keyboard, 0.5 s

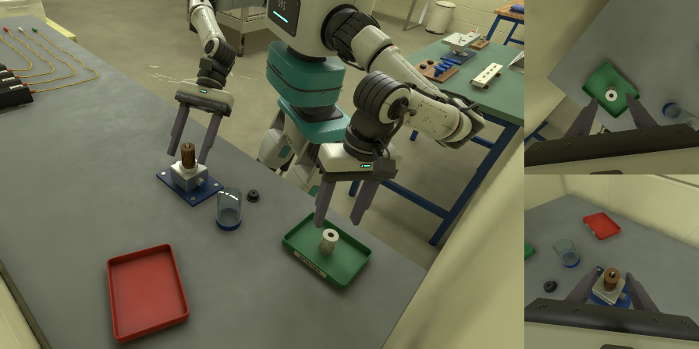R -132 475 615, -22 69 -68, -95 0 31, 66. L 192 459 429, 0 100 0, -98 0 -17, 66. Base. Camera 1417, 6 64 76, 100 -10 0

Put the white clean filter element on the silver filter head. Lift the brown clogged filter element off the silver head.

L> a2 f42 w3
